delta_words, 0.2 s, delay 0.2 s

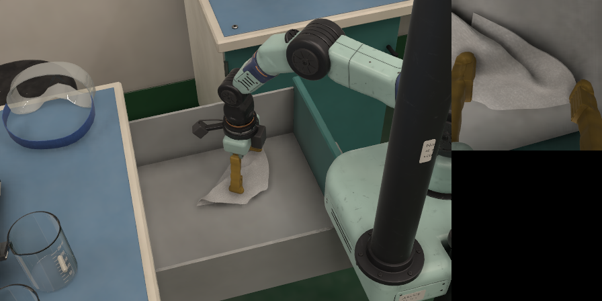R -23 869 816, 3 100 7, 36 -8 93, 100. Camera 889, -5 71 70, 100 7 0

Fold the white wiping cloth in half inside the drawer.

R right 5 up 21 away 2 ccw 2
